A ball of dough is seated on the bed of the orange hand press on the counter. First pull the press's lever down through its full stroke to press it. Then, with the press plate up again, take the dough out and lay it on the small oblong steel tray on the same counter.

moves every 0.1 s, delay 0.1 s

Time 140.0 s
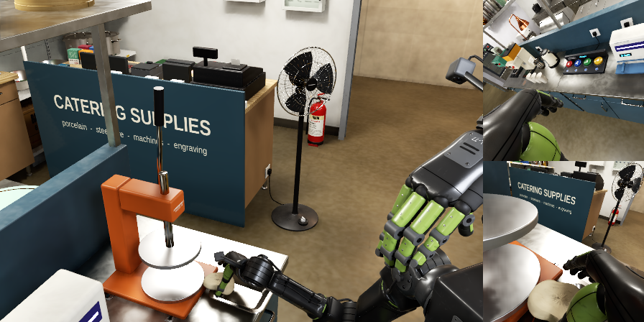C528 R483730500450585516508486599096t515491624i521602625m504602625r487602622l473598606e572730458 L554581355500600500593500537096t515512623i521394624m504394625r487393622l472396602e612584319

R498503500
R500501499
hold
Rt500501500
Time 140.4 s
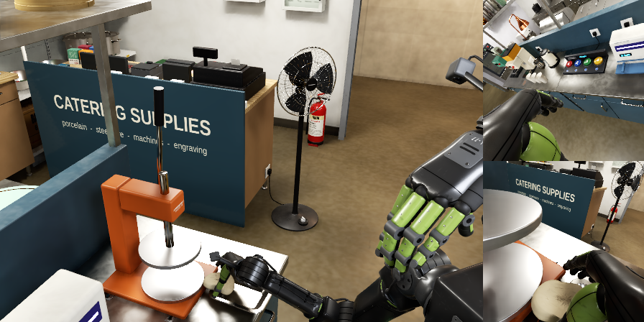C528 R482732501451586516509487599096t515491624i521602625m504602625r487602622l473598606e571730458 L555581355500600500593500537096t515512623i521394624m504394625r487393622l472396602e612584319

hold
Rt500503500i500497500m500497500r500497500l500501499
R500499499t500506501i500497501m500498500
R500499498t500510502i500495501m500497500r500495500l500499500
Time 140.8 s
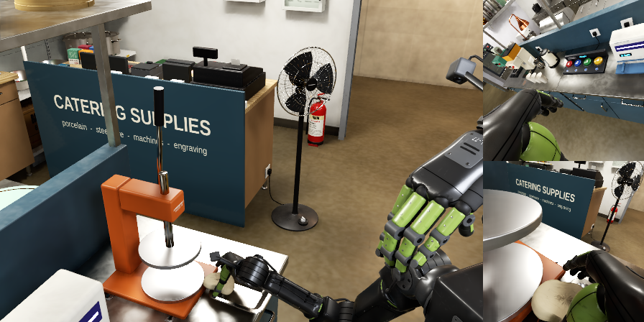C528 R482732501451586516509487599091t515494624i521600626m504600625r487600622l473596606e571730458 L555581355500600500593500537096t515512623i521394624m504394625r487393622l472396602e612584319

R500500498t500512502i500494501m500497500
R500500498t499507501i500496500m500498500r500495500l499500500
R500501498t499507501i500497500m500498500
R500502498t499503500i500499500r500497500l499501500
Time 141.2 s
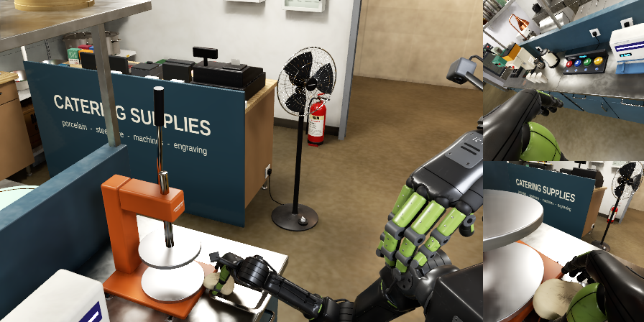C528 R482731500451586516509487599078t516502626i521594626m504597625r487595622l473593608e571730458 L555581355500600500593500537096t515512623i521394624m504394625r487393622l472396602e612584319

Rt499506500i500498500m500498500
Rt499502500i500500499m500499500r500499500
R500502500t499505500i500498500m500498500r500498500l499500500
Rt498506500i500498500m500497500l500499501
Rt498507500i500497500r500498500
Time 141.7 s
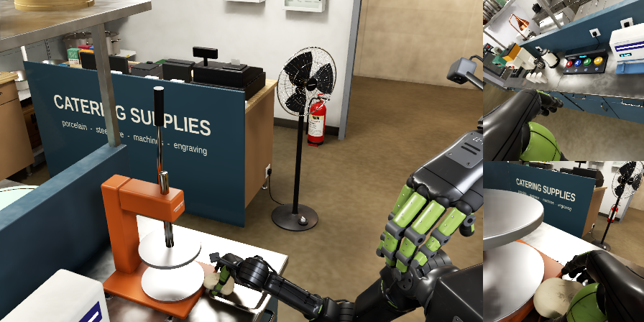C528 R482732499450586515509487599073t517505626i521591626m504595625r487592622l472594608e571730457 L555581355500600500593500537096t515512623i521394624m504394625r487393622l472396602e612584320

Ri500497500m500498500r500498500l500498501
Rt498506499i500497500m500498500r500497500l500499500
Rt498506499m500497500r500497500l500499500
Rt498506499i500497500m500497500r500497500l500498501
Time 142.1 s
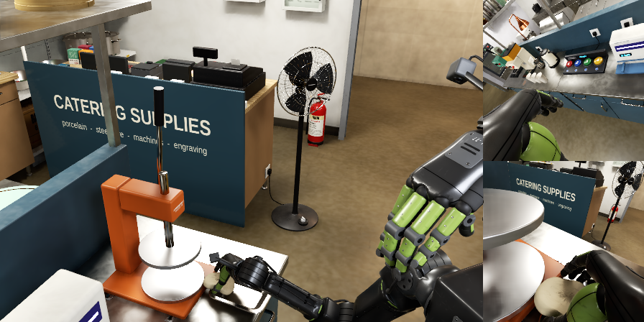C528 R482732500451586515509487599063t516511625i521588626m504592625r487589622l472590609e571730457 L555581355500600500593500537096t515512623i521394624m504394625r487393622l472396602e612584320

Rt499506499i500495499m500495499r500495500l500496501
Rt499507499i500494499m500494499r500493500l500494501
Rt500508499i500494499m500493500r500492500l500493500
Rt500508499i500493500m500493500r500492500l500494500
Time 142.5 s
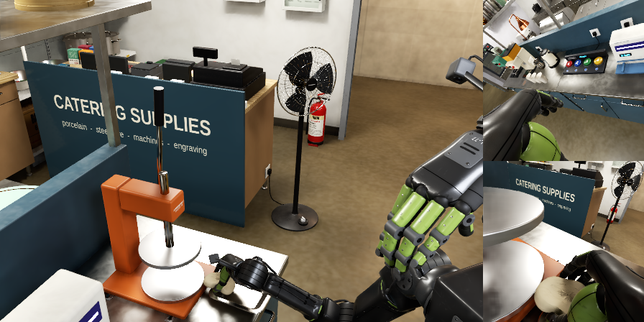C528 R482732500451586516509487599052t516516624i521582625m504585625r487584622l472584610e571730457 L555581355500600500593500537096t515512623i521394624m504394625r487393622l472396602e612584319

Rt500508499i500493500m500494500r500493500l500495500
Rt500509499i500493500m500494500r500493500l500496500
Ri500494499m500495500r500494500l500496500
Rt499509499i500494499m500495500r500494500l500496500
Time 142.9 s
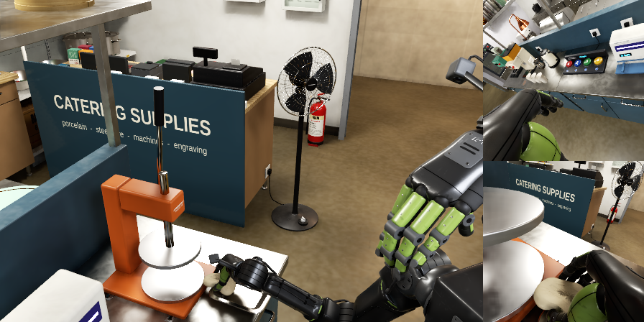C528 R482732500451586516509487599043t517520624i521577625m504579625r487577622l472578610e571730457 L555581355500600500593500537096t515512623i521394624m504394625r487393622l472396602e612584319

Rt499509499i500494500m500495500r500495500l500496500
Ri500494500r501495500
Rt500509498i500494499m500496499r501495500l500497500
Rt500510498i500494499m500495499r500495499l500497500
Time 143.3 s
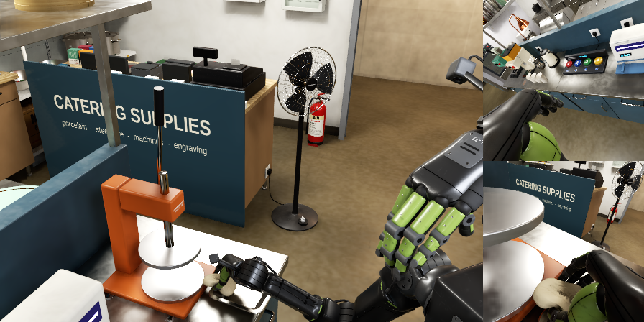C528 R482732500451586516509487599037t516522624i521574625m504576625r488573622l472574610e571730457 L555581355500600500593500537096t515512623i521394624m504394625r487393622l472396602e612584319

R500498499t499508499m500496500l500497500
R500496499t499503500i500498500m500498500
R501493499500501499500r501496500l500498500
R503492498499501498500t499503500m500498500
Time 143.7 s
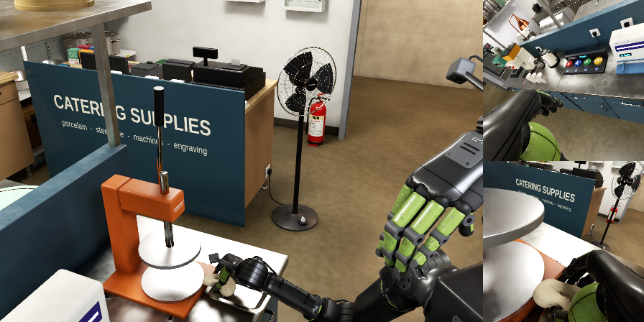C528 R482731500451586516509487599036t516522624i521573625m504574625r487571622l472571610e570730457 L555581355500600500593500537096t515512623i521394624m504394625r487393622l472396602e612584319

R506492498499501497500l501498500
R509493497499501496500
R513494495498502495500i500497500r500497499
R517495493498502495500
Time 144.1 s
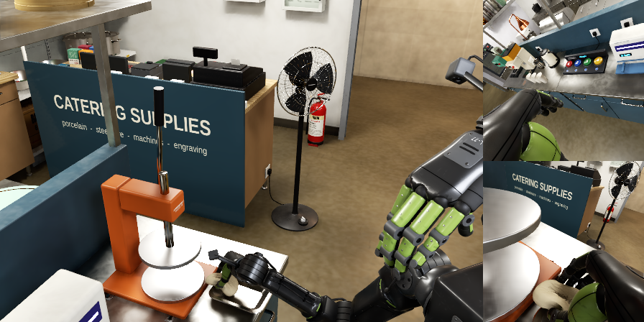C528 R485729498457589515510488599036t516521625i521572625m504573625r488570622l473570610e569730458 L554581355500600500593500537096t515512623i521394624m504394625r487393622l472396602e612584319

R520497493498502495500t499504499i500498500l500499500e507502502
R521500493498501495500r500497500
R520502494498501496500
R517504494499501497500t499503500
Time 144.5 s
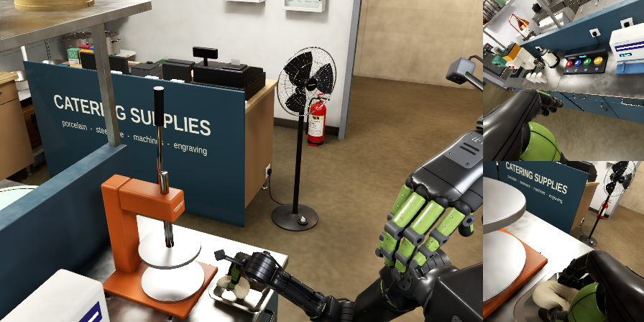C528 R495730495464592513512491599036t516521624i521572625m504573625r487569622l473569610e572731458 L555581355500600500593500537096t515512623i521394624m504394625r487393622l472396602e612584319

R512506496499501498500
R508508496i500499500
R504509497500500499500
R502509499
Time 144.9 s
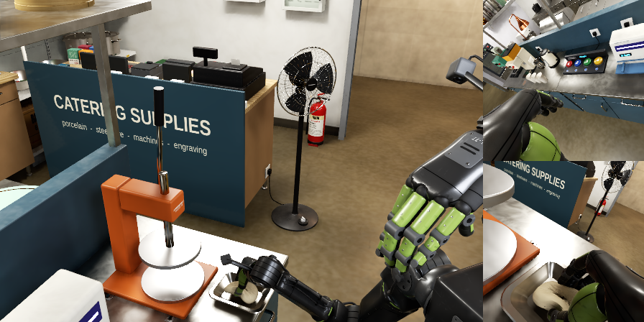C528 R498733494465593513512491599037t515520625i521571626m504573625r487568622l473569610e576732456 L555581355500600500593500537096t515512623i521394624m504394625r487393622l472396602e612584319

R500507500l500499500
R500505499
hold
hold
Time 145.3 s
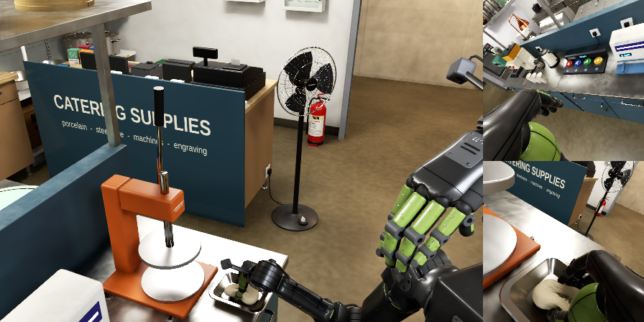C528 R498736494465593513512491599037t516520625i521571626m504573625r487568622l473568610e577733455 L555581355500600500593500537096t515512623i521394624m504394625r487393622l472396602e612584319

hold
R500500499t500503499r500499500l500501500
Rt500501499i500501500m500501500r500503500l500505500
Rt499499500i500503500m500502500r500507499l500508500
Rt499498500i500503500m500502500r500507499l500508500
Ri500503500m500502500
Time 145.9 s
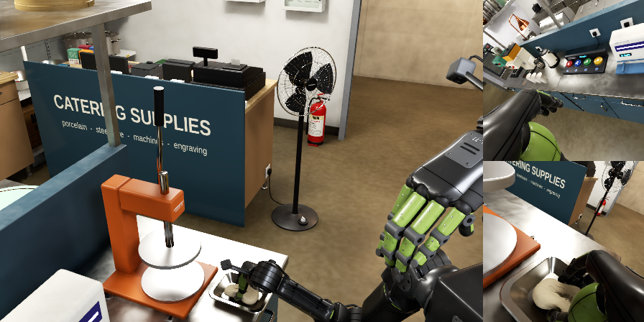C528 R498736494465593513512491599041t516518625i521574626m504575625r487574621l473576610e577733455 L555581355500600500593500537096t515512623i521394624m504394625r487393622l472396602e612584319

R500499500r500501500l500501499
Rt499497500i501505500m500504500r500503500l500503499
Rt499496500m500503500
Ri500502500m500501500l500503500
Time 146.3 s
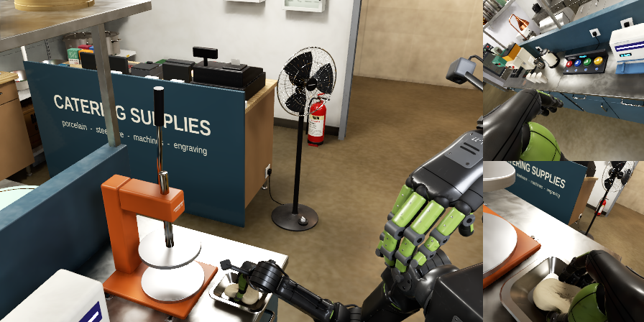C528 R498736494466593513512491599048t515515625i521579626m504579626r487578621l473580609e577733455 L555581355500600500593500537096t515512623i521394624m504394625r487393622l472396602e612584319

Rm500501500r500502500l500502500
R501498500t500498500i500502500m500502500r500503500l500503500
R501497500t501500500i500501500m500501500r500502500l500501500
R501497500t500496500i500504500m500505500r500505500l500502500
R500497500t500499500i500501500m500501500r500501500l500502500
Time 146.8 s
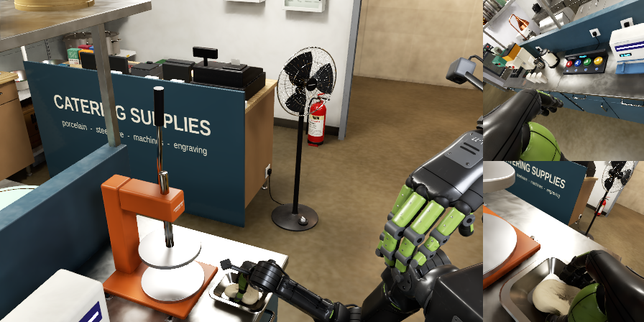C528 R498736494466593513512491599052t515513625i521580626m504580626r487581621l473582609e577733456 L555581355500600500593500537096t515512623i521394624m504394625r487393622l472396602e612584319

R500496500t500494500i500506500m500506500r500506500l500507500
R501495499t500499500i500501500m500501500r500501500l500505500
R501495499t500493500i500507500m500507500r500507500l500506499
R501496499t500498500i500501500m500501500r500501500l500502500
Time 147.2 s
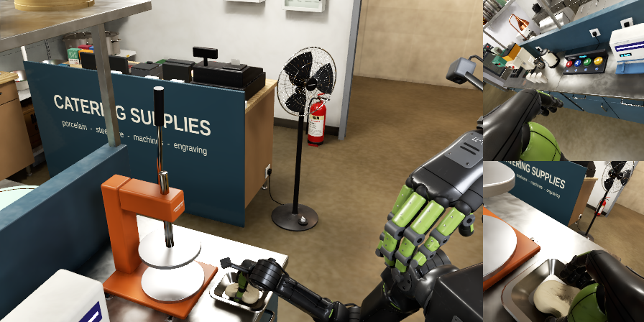C528 R498734495465593513512491599060t515509625i521585626m504585626r487585621l473588609e576732456 L555581355500600500593500537096t515512623i521394624m504394625r487393622l472396602e612584319

R501496500t500492500i500507500m500507500r500507500l500505499
R501495500t500497500i500502500m500502500r500502500l500501500
R500494499t500492500i500507500m500508500r500507500l500505498
R500494499t500495500i500502500m500503500r500502500l500502499
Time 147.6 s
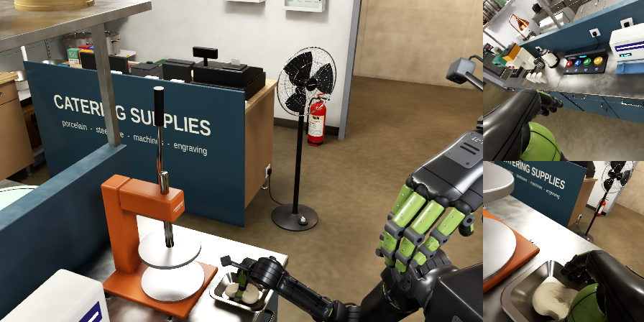C528 R498733495465593513512491599071t515504625i521590626m504590626r487591622l473592608e575732456 L555581355500600500593500537096t515512623i521394624m504394625r487393622l472396602e612584319

R500492499t500491499i500507499m500507499r500507500l500506497e497497505
R501490499i500503500m500503500r500504500l500503499
R502486500500499501500t500493500i500507500m500507500r500507500l499506498
R503482501500498502500t500498500i500503500m500501500r500502500l500501500
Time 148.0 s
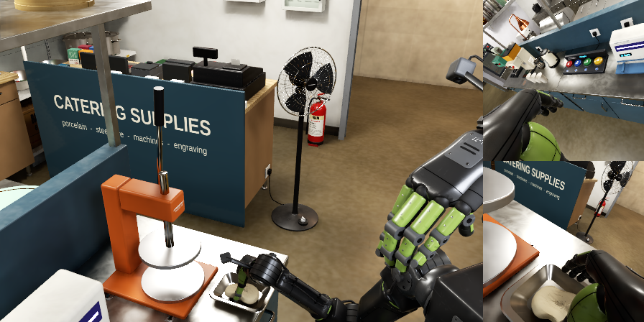C528 R498729495465593512512491599090t515493624i521598626m504598626r487598622l472599605e574731458 L554581355500600500593500537096t515512623i521394624m504394625r487393622l472396602e612584319

R504477502500496503500t501496499i500505499m500506499r501506500l500504498
R505473502500493504500t500499500i500502500m500503500r501503500l500502499
R509469504500492506500t500495499i500505499m500507500r500506500l500505497
R513466506500491506500e504495513
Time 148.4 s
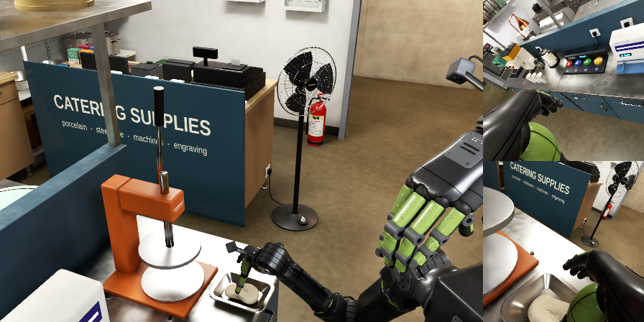C528 R499720496460591510505492600096t515490624i521603625m503603625r488603622l472602604e574730461 L554581355500600500593500537096t515512623i521394624m504394625r487393622l472396602e612584319

R516464509500491506500e504494515
R518464510500490507500l499502499e503495513
R518467510499491507500e502496510
R518470510499491506500
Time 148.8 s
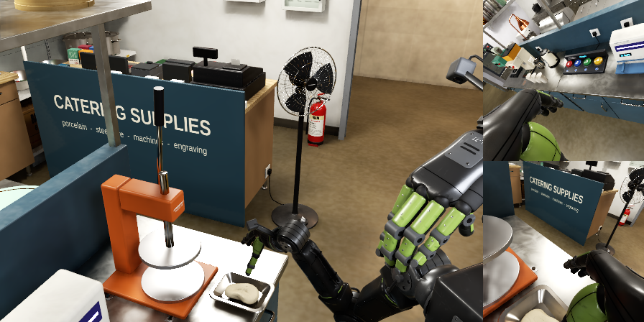C528 R506705499450586503491492599096t515488623i521605624m503607625r487607622l472604603e575727466 L555581355500600500593500537096t515512623i521394624m504394625r487393622l472396602e612584320

R518474510500492505500
R517478510500494504500
R514483508500496503500
R510488506500497503500
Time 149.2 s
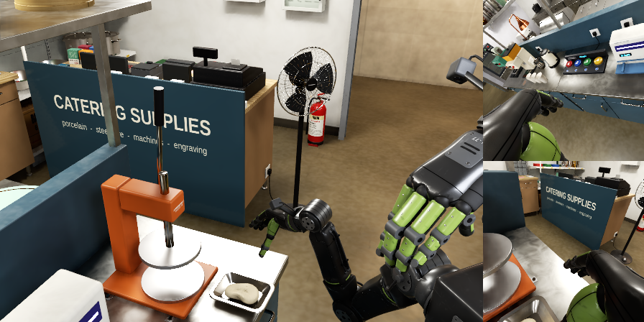C528 R513694504444583496482492598096t515488623i521605624m503607625r487607622l472605602e574725469 L555581355500600500593500537096t515512623i521394624m504394625r487393622l472396602e612584319

R505492504
R502496501
hold
hold
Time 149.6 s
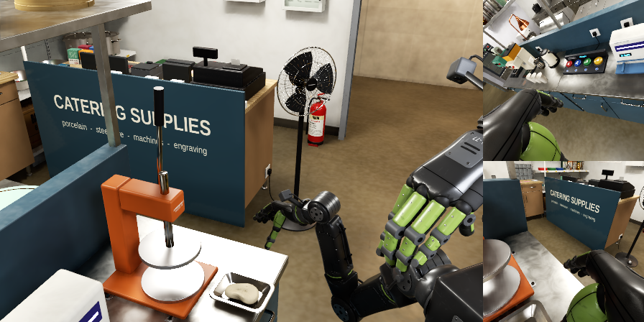C528 R515692505442581495480491598096t515488623i521605624m503607625r487607622l472605602e574725470 L555581355500600500593500537096t515512623i521394624m504394625r487393622l472396602e612584319

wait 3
R500500500
hold
R500499499
hold
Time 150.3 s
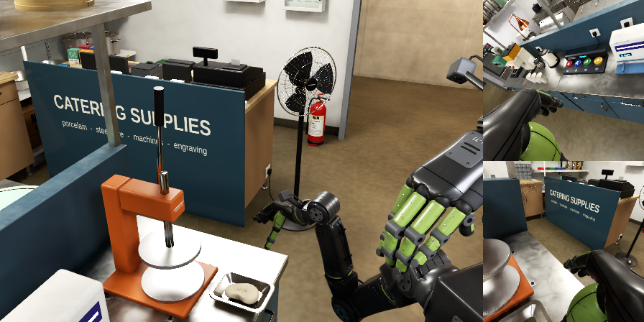C528 R515692506442581495480491598096t515488623i521605624m503607625r487607622l472605602e574725470 L555581355500600500593500537096t515512623i521394624m504394625r487393622l472396602e612584319

hold
hold
hold
hold
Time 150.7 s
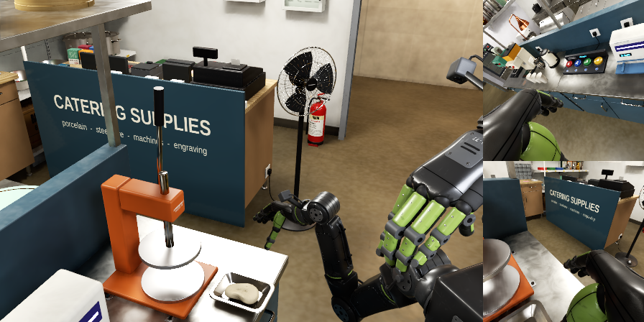C528 R515692506442581495480491598096t515488623i521605624m503607625r487607622l472605602e574725470 L555581355500600500593500537096t515512623i521394624m504394625r487393622l472396602e612584319

hold
hold
hold
hold
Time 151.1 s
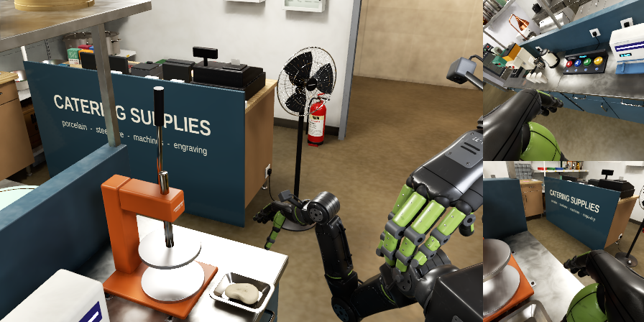C528 R515692506442581495480491598096t515488623i521605624m503607625r487607622l472605602e574725470 L555581355500600500593500537096t515512623i521394624m504394625r487393622l472396602e612584319

done
